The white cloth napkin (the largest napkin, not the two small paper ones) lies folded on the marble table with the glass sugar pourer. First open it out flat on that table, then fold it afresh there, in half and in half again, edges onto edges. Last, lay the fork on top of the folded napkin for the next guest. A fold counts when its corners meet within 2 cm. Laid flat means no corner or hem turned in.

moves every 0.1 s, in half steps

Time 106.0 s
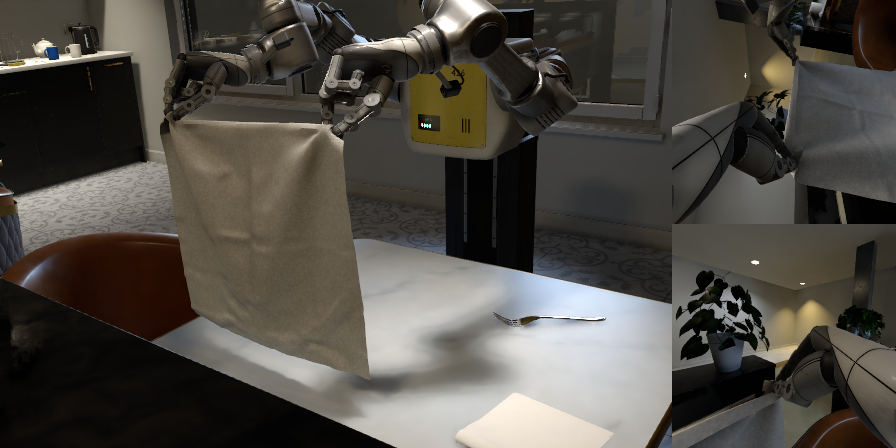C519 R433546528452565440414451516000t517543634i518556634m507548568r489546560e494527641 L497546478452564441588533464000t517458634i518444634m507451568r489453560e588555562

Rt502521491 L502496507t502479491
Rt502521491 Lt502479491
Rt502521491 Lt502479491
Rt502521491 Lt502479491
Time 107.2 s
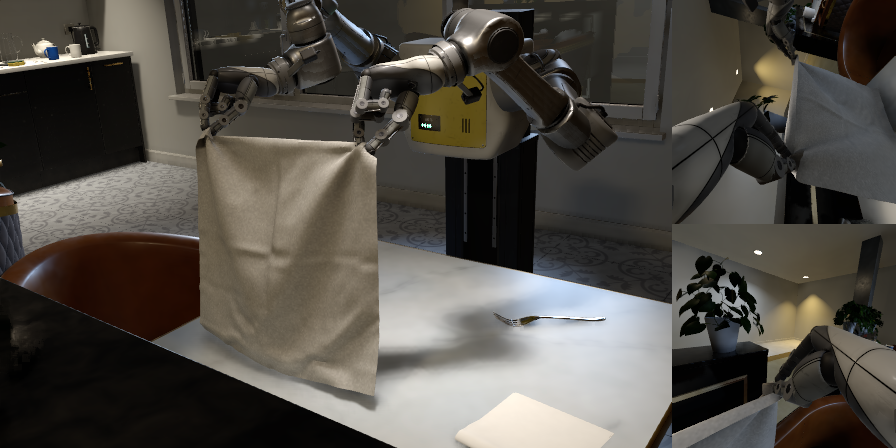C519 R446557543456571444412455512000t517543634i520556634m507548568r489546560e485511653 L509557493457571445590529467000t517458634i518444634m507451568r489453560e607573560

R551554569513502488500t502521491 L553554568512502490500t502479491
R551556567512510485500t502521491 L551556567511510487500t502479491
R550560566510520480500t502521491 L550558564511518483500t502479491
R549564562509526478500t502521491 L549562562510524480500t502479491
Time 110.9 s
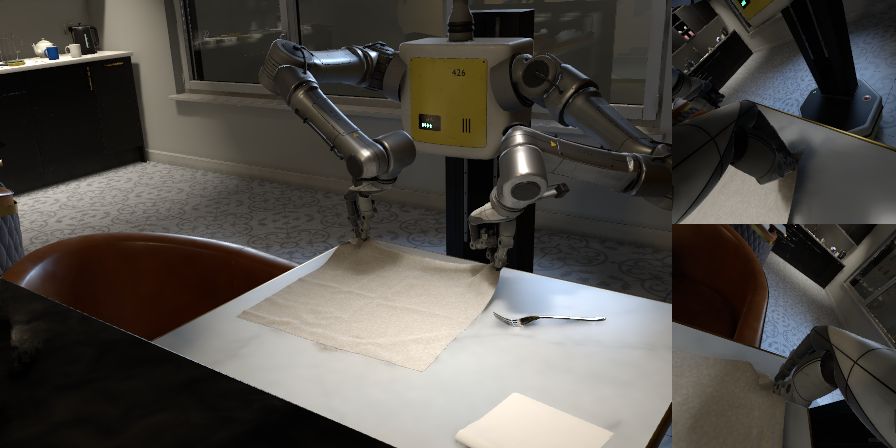C519 R507636620500600500448500585000t517543634i521556634m507548568r489546560e470546649 L570636569500600500536500407000t517458634i518443634m507451568r489453560e655599575

Rt502521491 Lt502479491
Rt502521491 Lt502479491
Rt502521491 Lt502479491
Rt502521491 Lt502479491
R499500502t502521491 L499500502t502479491
R500502500t502521491 L499504502500504500500t502479491
R498506499t502521491 L498510499500508500500t502479491
R497508497t502521491 L497514497500510500500t502479491
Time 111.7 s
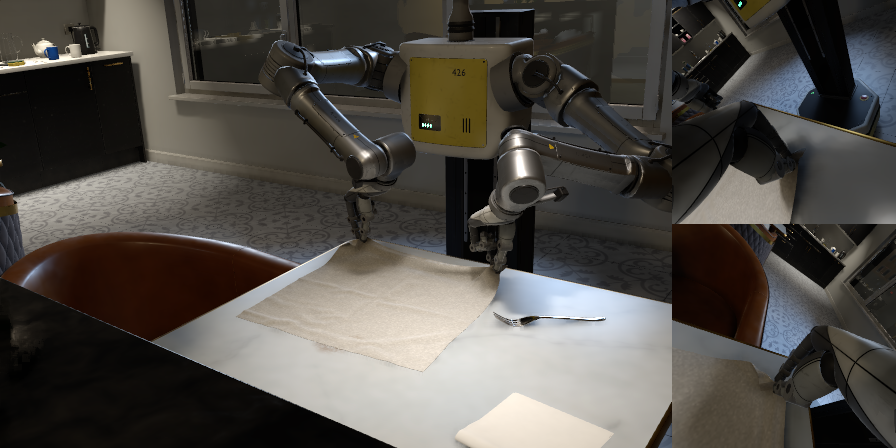C519 R507638619500600500448500585000t517543634i521556634m507548568r489546560e470546648 L570638569500600500533500406000t517458634i518443634m507451568r489453560e654600575

R495510496t502521491 L497518497500512500500t502479491
R496510494t502521491 L497520497500514500500t502479491
R497508497t502521491 L497518497498512499500t502479491e483502494
R499506497t502521491 L497512497498508499500t502479491e488492491
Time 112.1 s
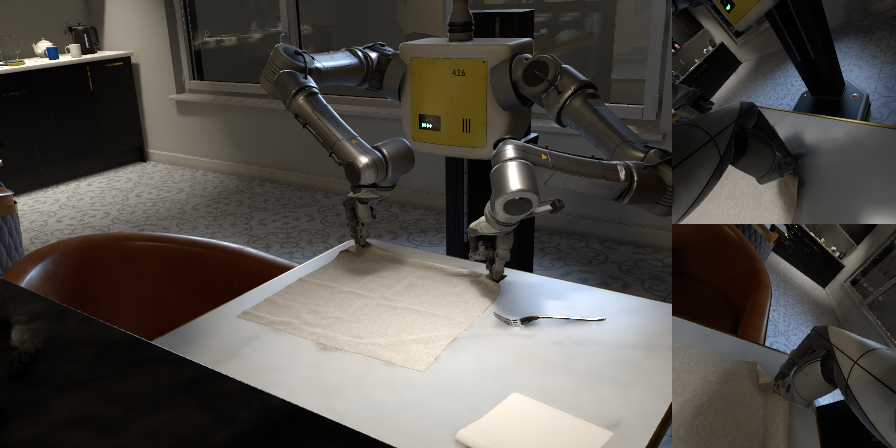C519 R506640618500600500448500585000t517543634i521556634m507548568r489546560e471548648 L569642567501600500524500403000t517458634i518443634m507451568r489453560e651602574

Rt502521491 L498504499498504499500t502479491e494492493
Rt502521491 L499500502500502500500t502479491e495496496
Rt502521491 L501498503t502479491
Rt502521491 Lt502479491
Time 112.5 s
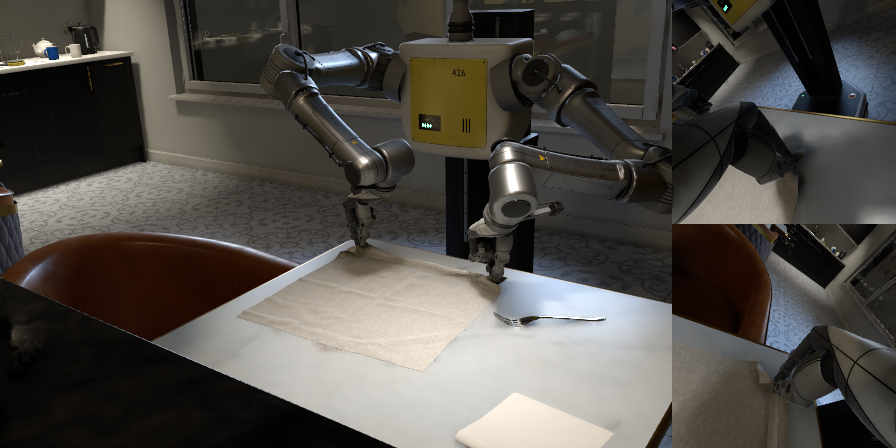C519 R506640618500600500448500585000t517543634i521555634m507548568r489546560e471549648 L569643567501600500523500403000t517458634i518443634m507451568r489453560e651600573

Rt502521491 Lt502479491
Rt502520492i501482492 Lt502481492i504518492
Rt500511496i499492496m500499503r500499503 Lt500491496i501508496m500502503r500502503
Rt499496499i498506499m500499506r500499507 Lt498506499i499492500m500501505r500503507
Rt498489500i498514501m500499511r500498510 Lt498514501i499484501m499501510r500501507
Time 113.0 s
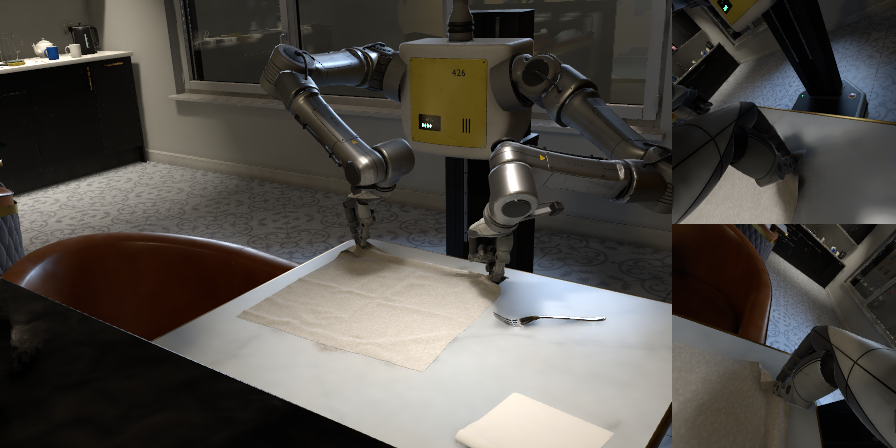C519 R506640618500600500448500585000t517541633i518559634m507547573r489545565e471549648 L569643567501600500523500403000t517460633i518440634m507453572r489456565e651600573

Rt498487501i498515502r500498507 Lt497516502i498482502m499500509r500502507
Rr500499504 Lt498510501i499489501r500501505
Rt499497500i499503500 Lt499503500i499497500
Lm500500501
R499498504
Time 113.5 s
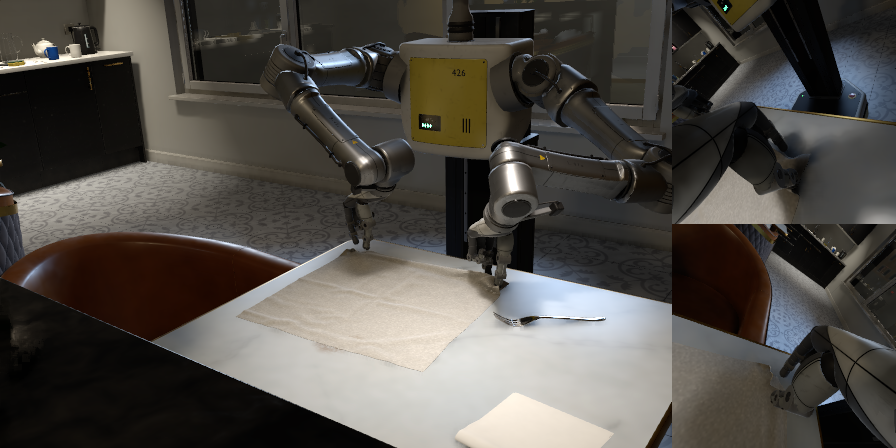C519 R506640618500600500448500585012t515531634i516570635m507547580r489544571e471549648 L569643567501600500523500403017t515473634i516426635m507453580r489457571e651600573

R499500508
R499502515
R497502525 L505496504
R497504531 L509494504
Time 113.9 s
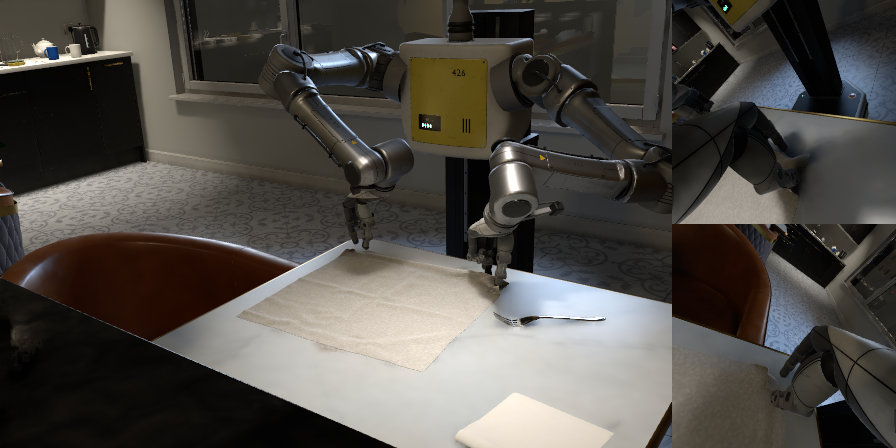C519 R506641620500600500448500585012t515531634i516570635m507547580r489544571e469548649 L570643567501600500523500403017t515473634i516426635m507453580r489456571e651600573

R496504533 L517490506
R497496531500496500500 L519482507500496500500
R496478526500488500500 L515464506500482500500
R498458521500478500500 L512448502500470500500
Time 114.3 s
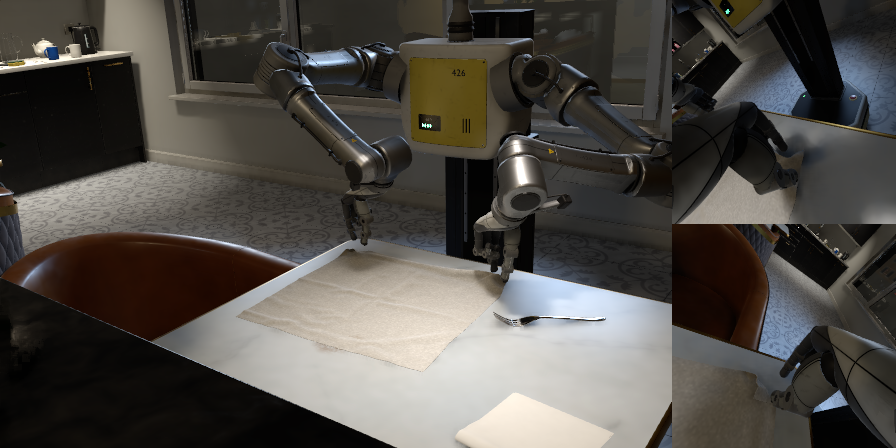C519 R505640626500600500445500583012t515531634i516570635m507547580r489544571e467546651 L573639568501600500528500404017t515473634i516426635m507453580r489456571e656597574

R499444513500472500500 L510442502500466500500
R499442508500470500500 L506446502500468500500
R499454504500476500500 L504458501500474500500
R499470504502486501500 L502472501500482500500
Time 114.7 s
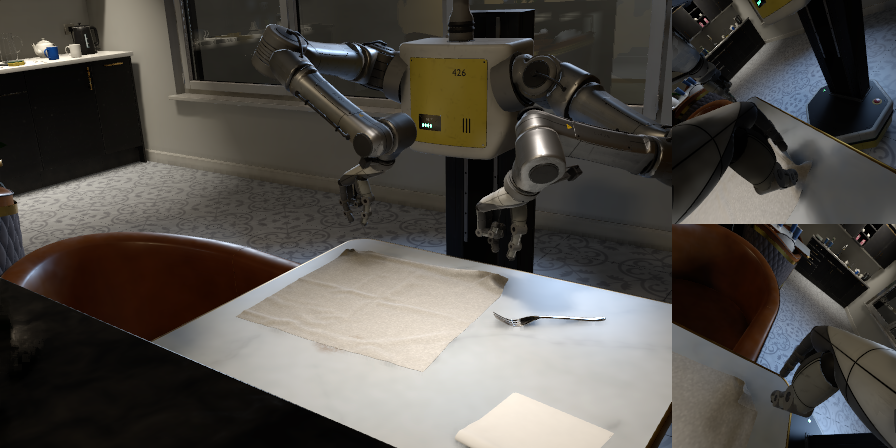C519 R505629627500600499430501571012t515531634i516570635m507547580r489544571e466537653 L574629568501600500549500413017t515473634i516426635m507453580r489456571e662591575

R501486503502494501500
R501496503500498500500
hold
hold
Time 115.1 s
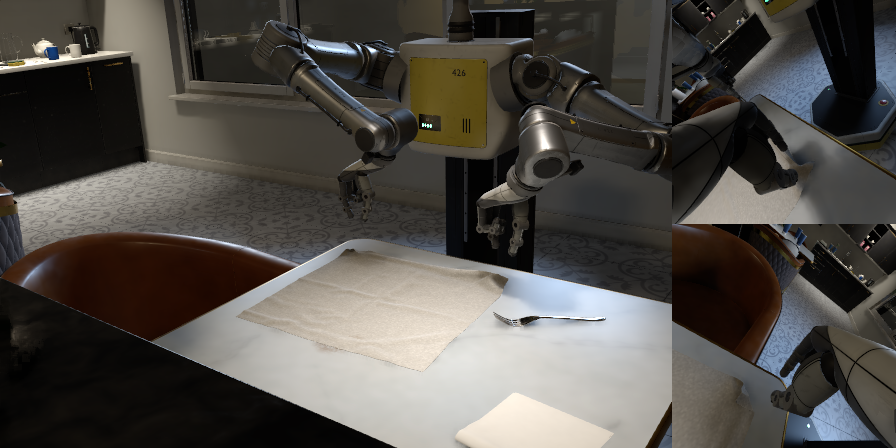C519 R505627627500600500428500569012t515531634i516570635m507547580r489544571e467536653 L574627567501600500552500414017t515473634i516426635m507453580r489456571e663590575

R500502496500494500500t500501500i500498500 L500502504500498500500t500497500i500502500
R499506487500486500500t501504500i501496500 L502510505500496500500t501495500i500505500
R499512474500476500500i501496500 L502520507500492500500t501495500
R501518464500468500500i500496500 L502528507499488502500t501496500i500505500
